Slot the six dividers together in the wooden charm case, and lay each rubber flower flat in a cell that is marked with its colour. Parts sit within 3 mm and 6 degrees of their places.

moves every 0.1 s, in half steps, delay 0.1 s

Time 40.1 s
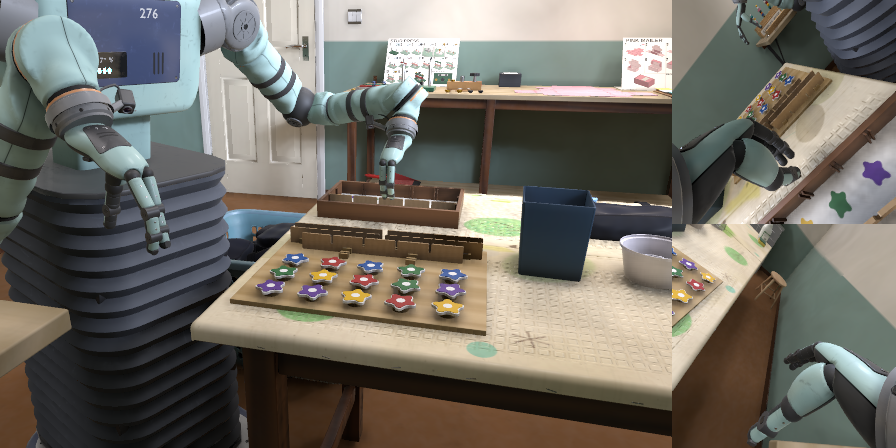C519 R449545389500600500577500436081t513490603i518589604m503589605e384557409 L528569513499600501527499596011t513473604i518449606m503448605e483535578

L490496425
L490496425
L488496426499498498500
L489496428e521520451
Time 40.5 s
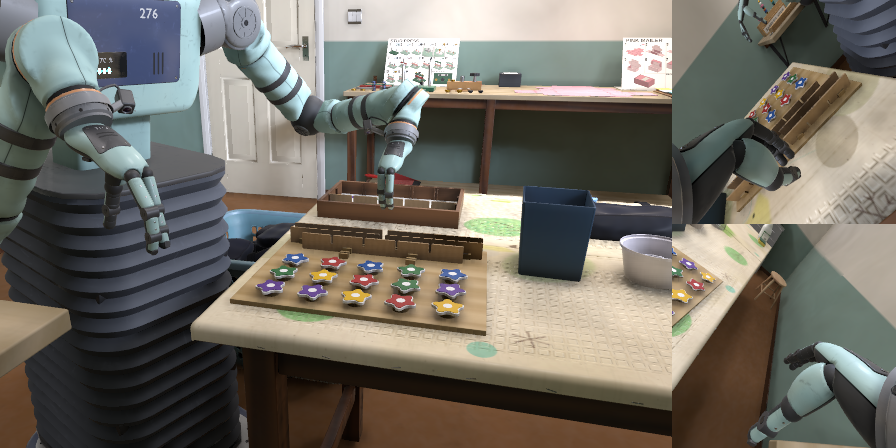C519 R449545389500600500577500436081t513490603i518589604m503589605e384557409 L527569498499600501527500596011t513473604i518449606m503448605e487538571

L488496426
L488500426
L487506429
L487512436e506524446
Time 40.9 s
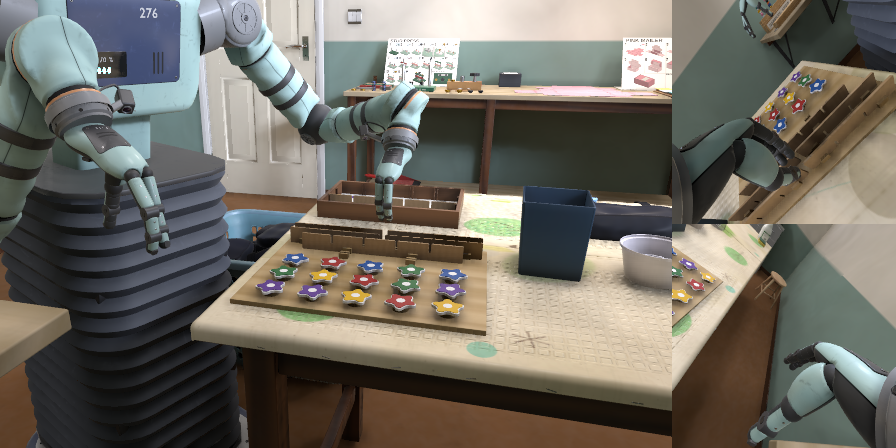C519 R449545389500600500577500436081t513490603i518589604m503589605e384557409 L524570480500600501526499596011t513473604i518449606m503448605e493543558

L487514452
L488512470
L492506486
hold
